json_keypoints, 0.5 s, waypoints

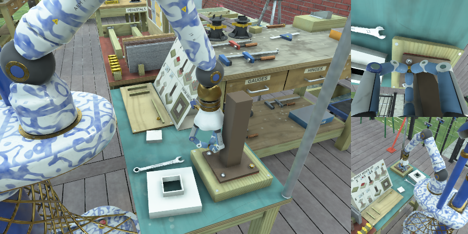R 495 -110 838, 5 -6 -100, 94 -34 6, 9, tips 0 -13 132, 11 6 132, -11 5 132. Base. Camera 224 -611 1349, 25 78 -57, 95 -31 -2
{"arm": {"points": [489.3, -102.9, 957.3, 481.3, -105.1, 836.7, 508.3, -115.0, 838.5], "thumb": [0.0, -12.9, 131.9], "index": [10.7, 6.0, 131.6], "middle": [-10.8, 5.4, 132.0]}, "base": [0.0, 0.0, 0.000]}

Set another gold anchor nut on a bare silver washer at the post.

{"arm": {"points": [489.4, -102.2, 952.6, 485.6, -106.1, 832.3, 504.4, -113.0, 833.6], "thumb": [0.0, -11.6, 131.5], "index": [7.3, 4.8, 129.5], "middle": [-7.5, 3.1, 130.0]}}
